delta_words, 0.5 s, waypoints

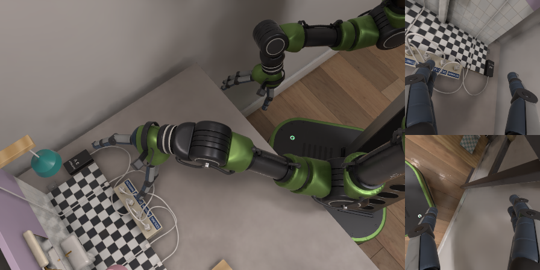R 118 1007 548, -46 88 -8, -85 -41 32, 126, tips 0 -75 146, 12 74 147, -12 74 147. L -195 787 245, -69 68 -25, -65 -42 64, 126, tips 0 75 145, 12 -74 146, -12 -74 147. Camera 1684, -2 92 38, 100 2 0

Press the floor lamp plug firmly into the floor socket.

R right 0 L right 68 down 17 away 18 tipnear 25 ccw 3 tipleft 6t500500500i500500501m500501499
